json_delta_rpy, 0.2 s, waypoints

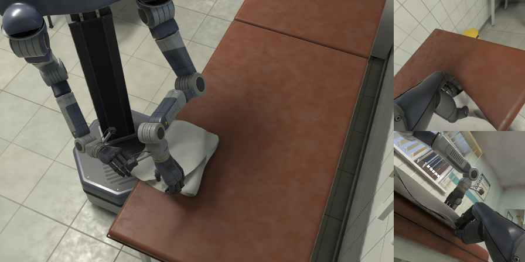R 396 -15 703, 78 48 -40, 34 21 92, 1, tips 16 37 125, 22 54 127, 3 52 126, -13 47 121, -27 49 109. L 516 69 735, -17 -13 -98, -89 -40 21, 44, tips 15 -18 124, 21 -76 125, 4 -77 125, -12 -79 122, -27 -81 110. Camera 1214 -85 2073, -53 21 -82, 36 93 0

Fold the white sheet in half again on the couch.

{"right": {"position": {"x": -0.6, "y": 0.6, "z": -4.0}, "rotation": {"roll": -0.3, "pitch": 0.7, "yaw": 0.0}, "grip": 0.00, "thumb": {"thumb_x": 3.7, "thumb_y": 37.0, "thumb_z": -18.7}, "index": {"index_x": -3.4, "index_y": -22.8, "index_z": -10.0}, "middle": {"middle_x": 1.8, "middle_y": -12.4, "middle_z": -6.5}, "ring": {"ring_x": 1.0, "ring_y": -4.0, "ring_z": -2.0}, "little": {"little_x": 0.0, "little_y": -0.1, "little_z": 0.0}}, "left": {"position": {"x": -1.0, "y": -1.3, "z": -11.6}, "rotation": {"roll": 0.1, "pitch": -0.2, "yaw": 0.1}, "grip": 0.51, "thumb": {"thumb_x": -0.6, "thumb_y": 3.2, "thumb_z": 0.1}, "index": {"index_x": 0.0, "index_y": -1.9, "index_z": 0.0}, "middle": {"middle_x": 0.0, "middle_y": -1.2, "middle_z": 0.0}, "ring": {"ring_x": 0.0, "ring_y": -0.6, "ring_z": 0.0}, "little": {"little_x": 0.0, "little_y": 0.1, "little_z": 0.0}}}
